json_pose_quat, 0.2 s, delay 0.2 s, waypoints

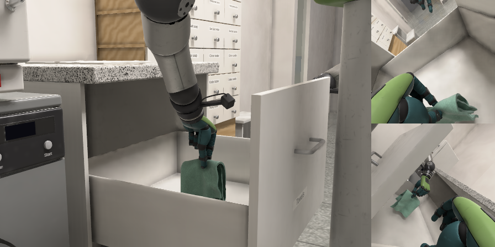R 350 -132 726, 9 58 -81, 0 81 58, 29, tips 15 16 124, 15 77 125, 6 43 74, -10 40 66, -21 39 60. L 320 210 653, 0 0 -100, -48 88 0, 0, tips 15 -34 124, 16 -52 126, 6 -45 63, -10 -43 56, -22 -42 51. Camera -442 842 923, 79 -59 -17, -60 -80 0
{"right": {"position": [0.350, -0.132, 0.726], "rotation": [0.043, 0.014, 0.951, 0.305], "gripper": 0.029, "thumb": [0.015, 0.016, 0.124], "index": [0.015, 0.077, 0.125], "middle": [0.006, 0.043, 0.074], "ring": [-0.010, 0.040, 0.066], "little": [-0.021, 0.039, 0.060]}, "left": {"position": [0.320, 0.210, 0.653], "rotation": [0.001, 0.249, -0.969, -0.002], "gripper": 0.000, "thumb": [0.015, -0.034, 0.124], "index": [0.016, -0.052, 0.126], "middle": [0.006, -0.045, 0.063], "ring": [-0.010, -0.043, 0.056], "little": [-0.022, -0.042, 0.051]}}

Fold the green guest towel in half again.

{"right": {"position": [0.351, -0.131, 0.726]}, "left": {"position": [0.319, 0.210, 0.653], "rotation": [0.003, 0.249, -0.969, -0.002], "thumb": [0.021, -0.075, 0.103], "index": [0.026, -0.012, 0.100], "middle": [0.006, -0.044, 0.064], "ring": [-0.010, -0.044, 0.056]}}
